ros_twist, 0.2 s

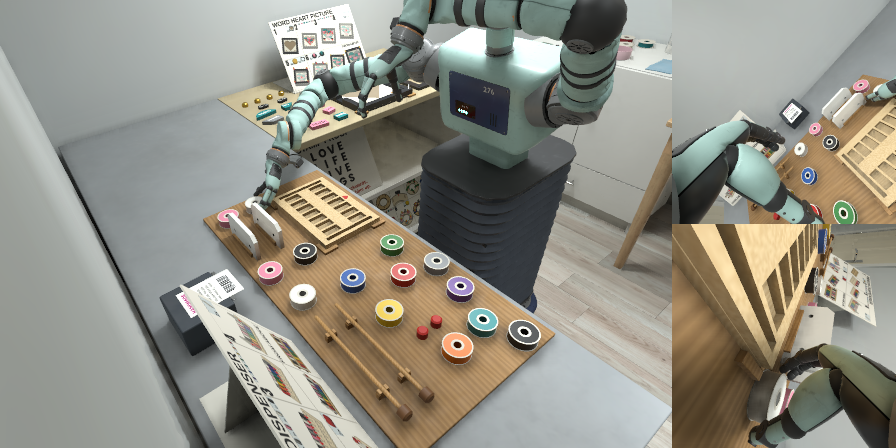R 655 -274 32, 64 -30 -71, 42 91 0, 67, tips 13 0 105, 20 78 105, 5 80 105. L 467 19 344, 0 0 -100, -100 0 0, 81, tips 13 10 103, 20 -89 104, 5 -89 105. Base. Camera 1026 655 704, -44 -65 -62, -80 59 -6

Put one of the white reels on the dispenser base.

right_twist: {linear: {x: 0.005, y: -0.004, z: -0.021}, angular: {x: 0.00, y: 0.00, z: 0.00}}
right_gripper: {position: 0.051}
right_thumb: {thumb_x: 0.000, thumb_y: 0.042, thumb_z: 0.001}
right_index: {index_x: -0.001, index_y: -0.040, index_z: 0.000}
right_middle: {middle_x: 0.000, middle_y: -0.046, middle_z: 0.000}
left_twist: {linear: {x: 0.000, y: 0.000, z: 0.000}, angular: {x: 0.00, y: 0.00, z: 0.00}}
left_gripper: {position: 0.081}
left_thumb: {thumb_x: 0.000, thumb_y: 0.000, thumb_z: 0.000}
left_index: {index_x: 0.000, index_y: 0.000, index_z: 0.000}
left_middle: {middle_x: 0.000, middle_y: 0.000, middle_z: 0.000}
cmd_vel: {linear: {x: 0.000, y: 0.000}, angular: {z: 0.00}}
